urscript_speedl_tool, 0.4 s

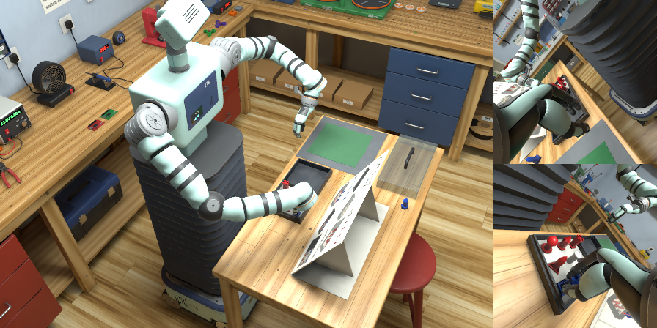R 95 1277 1099, -4 100 2, 6 -2 100, 13, tips 12 24 104, 18 47 104, 3 54 106. L 138 1208 1433, 0 100 0, 49 0 87, 26, tips 12 -20 105, 18 -59 106, 4 -58 105. Base. Camera 1320, -4 69 72, 100 6 0

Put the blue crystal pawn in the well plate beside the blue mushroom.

speedl(in_tool([0.000, 0.000, 0.000, 0.00, 0.00, 0.00]), a=5) # right
rq_move(171) # right
set_thumb([0.000, -0.005, 0.000]) # right
set_index([0.000, 0.017, 0.001]) # right
set_middle([0.000, 0.005, 0.000]) # right
speedl(in_tool([0.000, 0.000, 0.000, 0.00, 0.00, 0.00]), a=5) # left
rq_move(172) # left
set_thumb([0.000, 0.000, 0.000]) # left
set_index([0.000, 0.000, 0.000]) # left
set_middle([0.000, 0.000, 0.000]) # left
set_base([0.000, 0.000, 0.000])
